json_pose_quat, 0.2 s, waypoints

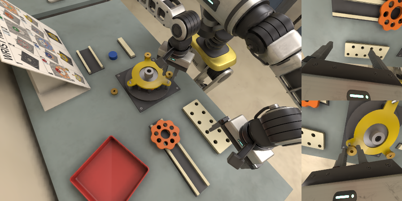R 290 123 111, 1 0 -100, 57 -82 0, 29. L 269 435 115, 0 0 -100, 0 -100 0, 110. Base. Camera 547 384 566, -27 -37 -89, -89 45 8
{"right": {"position": [0.290, 0.123, 0.111], "rotation": [0.001, 0.954, 0.301, 0.003], "gripper": 0.029}, "left": {"position": [0.269, 0.435, 0.115], "rotation": [0.000, 1.000, 0.000, 0.000], "gripper": 0.110}, "base": [0.000, 0.000, 0.000]}

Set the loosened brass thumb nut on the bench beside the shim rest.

{"right": {"position": [0.289, 0.086, 0.121], "rotation": [0.001, 0.991, 0.135, 0.003], "gripper": 0.000}, "left": {"position": [0.269, 0.435, 0.116]}}
